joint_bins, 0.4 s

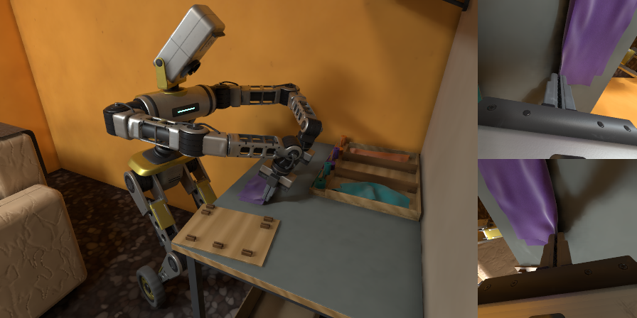R joints 86 -15 -97 38 105 -100 -54, 451 69 768, -33 -10 -94, 90 27 -35, 3. L joints 89 57 -99 97 106 -92 -34, 390 271 769, -34 -10 -94, -89 -28 35, 3. Torso joints 265. Base. Camera 992 -586 1321, -65 63 -44, 70 72 -1

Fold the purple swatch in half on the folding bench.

128 126 128 123 128 127 125 41 128 128 128 127 128 129 126 41 128 128 128 128
